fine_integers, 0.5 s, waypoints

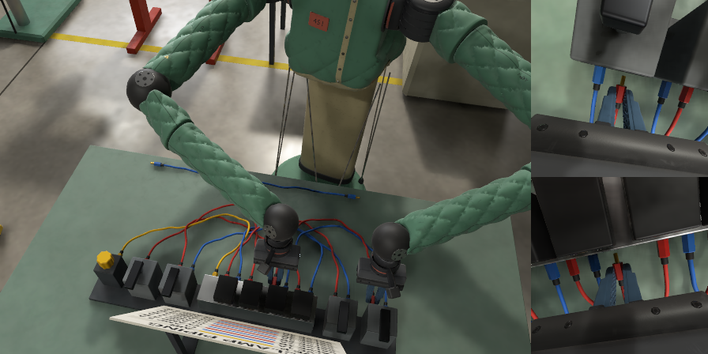R 834 117 916, 25 6 -97, 23 -97 0, 12. L 776 367 916, 25 6 -97, 22 -97 0, 12. Base. Camera 1284 293 1991, -55 -25 -79, -41 91 0
83352,11718,91594,-30623,-3548,-3990,1178,77619,36741,91578,-30629,-3459,-4006,1178,0,0,0

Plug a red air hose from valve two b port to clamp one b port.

84348,11963,91588,-30621,-3546,-3992,0,78629,36949,91667,-30629,-3467,-4011,0,-5,-1,0
